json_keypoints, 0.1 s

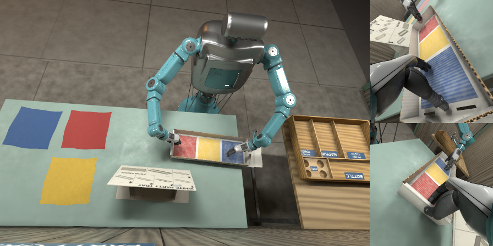R 526 -303 854, 1 -1 -100, 8 100 -1, 16, tips 15 33 123, 17 64 124, 4 64 123. L 568 127 820, 6 7 -100, -22 97 5, 96, tips 15 12 123, 21 -105 124, 4 -107 125. Base. Camera 960 -376 2076, -42 11 -90, 0 99 13
{"right": {"points": [524.9, -301.9, 974.4, 524.2, -320.6, 854.5, 527.0, -284.7, 854.3], "thumb": [14.6, 32.9, 122.9], "index": [16.7, 63.5, 123.8], "middle": [4.2, 64.3, 122.9]}, "left": {"points": [560.9, 118.8, 939.3, 554.7, 183.4, 822.9, 580.8, 70.5, 816.7], "thumb": [15.5, 12.0, 123.1], "index": [21.5, -105.3, 124.1], "middle": [4.2, -106.8, 125.4]}, "base": [0.0, 0.0, 0.000]}

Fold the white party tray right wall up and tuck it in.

{"right": {"points": [526.8, -304.1, 987.7, 524.8, -332.3, 867.7, 529.2, -276.0, 867.7], "thumb": [14.7, 20.4, 123.8], "index": [18.0, 72.4, 124.8], "middle": [4.3, 72.1, 124.5]}, "left": {"points": [561.2, 115.7, 923.0, 551.7, 186.6, 810.5, 577.3, 74.2, 797.4], "thumb": [15.6, 11.7, 123.3], "index": [21.5, -105.4, 124.1], "middle": [3.9, -105.5, 127.2]}, "base": [0.1, 0.0, 0.000]}
